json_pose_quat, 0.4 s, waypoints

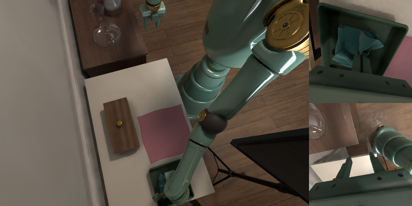R 388 -112 1015, 7 2 -100, -95 -32 -7, 50. L 262 651 856, 0 0 -100, 31 -95 0, 4. Base. Camera 351 517 1738, 1 -28 -96, -100 -4 0
{"right": {"position": [0.388, -0.112, 1.015], "rotation": [0.027, -0.811, 0.584, -0.022], "gripper": 0.050}, "left": {"position": [0.262, 0.651, 0.856], "rotation": [0.002, -0.987, -0.158, 0.001], "gripper": 0.004}, "base": [0.000, 0.000, 0.000]}

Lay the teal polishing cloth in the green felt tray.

{"left": {"position": [0.262, 0.650, 0.856], "rotation": [0.001, -0.987, -0.158, 0.000], "gripper": 0.018}}
